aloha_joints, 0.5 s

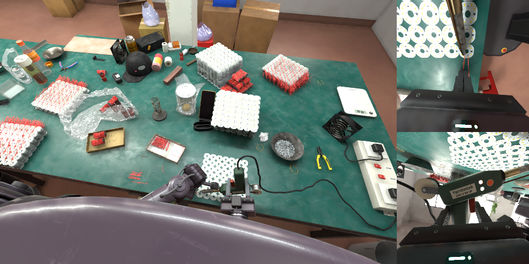R joints -14 27 -71 93 69 1 5, 345 -92 891, 97 5 -23, -12 95 -30, 54. L joints -8 16 -42 92 7 -82 123, 310 100 768, 1 16 -99, -100 7 0, 0. Torso joints 870. Base. Head 12 58. Camera 120 14 1566, 52 11 -85, 21 -98 0
[-0.136, 0.272, -0.736, 1.612, 0.116, -1.429, 2.148, 0.00, -0.244, 0.472, -1.244, 1.631, 1.205, 0.018, 0.093, 0.49, 0.870, 0.000, 0.000, 0.000, 0.210, 1.011]

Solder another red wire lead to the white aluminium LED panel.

[-0.132, 0.267, -0.735, 1.601, 0.116, -1.422, 2.147, 0.00, -0.242, 0.456, -1.240, 1.601, 1.201, 0.027, 0.104, 0.40, 0.870, 0.000, 0.000, 0.001, 0.208, 1.010]
